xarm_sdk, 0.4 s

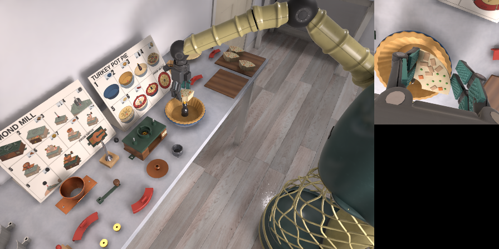R 881 114 963, 0 0 -100, 1 -100 0, 71. Base. Camera 314 902 1822, 37 -55 -75, -83 -56 0
arm.set_servo_cartesian([880.8, 113.5, 963.4, 180.0, -0.1, 0.4])
arm.set_gripper_position(537)
base.move(0.0, 0.0, 0.0)

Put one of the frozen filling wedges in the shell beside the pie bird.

arm.set_servo_cartesian([880.8, 119.3, 963.1, 180.1, -0.1, 0.3])
arm.set_gripper_position(497)
